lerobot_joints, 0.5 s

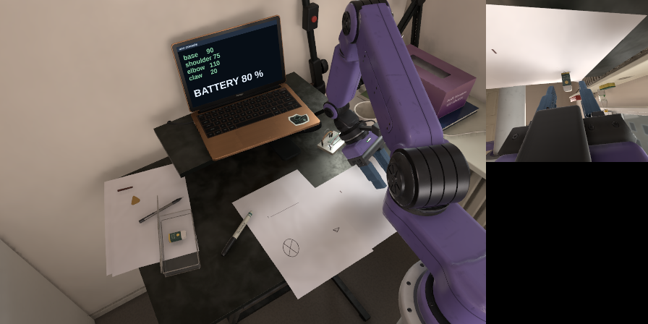R joints 8 16 69 97 -35 58 -11, 323 -218 51, -70 -22 -68, 30 -95 0, 46. Camera -29 309 737, 63 -27 -73, -48 -87 -9
{"j1.pos": 8.0, "j2.pos": 15.9, "j3.pos": 68.5, "j4.pos": 97.1, "j5.pos": -34.7, "j6.pos": 58.4, "j7.pos": -11.1, "grip.pos": 49}

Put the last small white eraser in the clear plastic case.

{"j1.pos": 8.8, "j2.pos": 16.4, "j3.pos": 71.6, "j4.pos": 98.3, "j5.pos": -38.0, "j6.pos": 54.7, "j7.pos": -8.4, "grip.pos": 49}
